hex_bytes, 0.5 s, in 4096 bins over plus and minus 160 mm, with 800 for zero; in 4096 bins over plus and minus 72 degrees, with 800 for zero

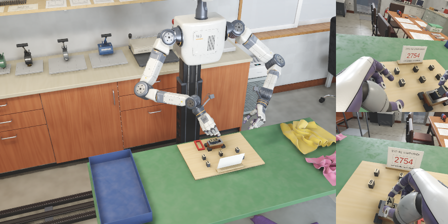R 268 1157 1549, 54 83 11, 20 0 -98, 9, tips 15 30 124, 16 62 125, 6 45 64, -10 42 57, -22 41 52. L 438 1132 1588, -73 64 -23, -30 0 95, 28, tips 15 -17 124, 15 -76 126, 6 -43 74, -10 -40 66, -22 -39 59. Base. Camera 1260, 0 55 84, 100 1 0

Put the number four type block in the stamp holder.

8027FB88C844801799FFF8077E78087FD80F8078008027F17FE8017F27FD8047F2800800800800800800B61800800800800800800800800800800800800800800800800800800
